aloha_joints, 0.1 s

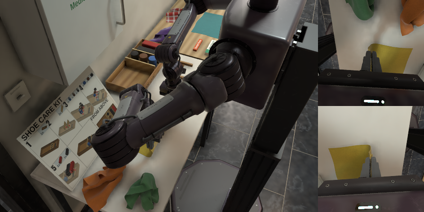R joints 71 17 -108 104 -72 -20 82, 307 -24 850, -6 -1 -100, -100 -7 6, 2. L joints 64 57 -102 119 -67 -26 62, 296 210 850, -6 -1 -100, 100 8 -6, 2. Torso joints 821. Base. Camera -33 747 1781, 32 -59 -74, -88 -48 0
[1.109, 0.999, -1.775, 2.080, -1.177, -0.447, 1.089, 0.02, 1.238, 0.302, -1.884, 1.819, -1.253, -0.353, 1.438, 0.02, 0.821, 0.000, 0.000, 0.000]

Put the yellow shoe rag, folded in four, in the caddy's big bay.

[1.138, 0.957, -1.745, 1.997, -1.231, -0.344, 1.071, 0.03, 1.267, 0.286, -1.871, 1.734, -1.263, -0.245, 1.375, 0.03, 0.821, 0.000, 0.000, 0.000]
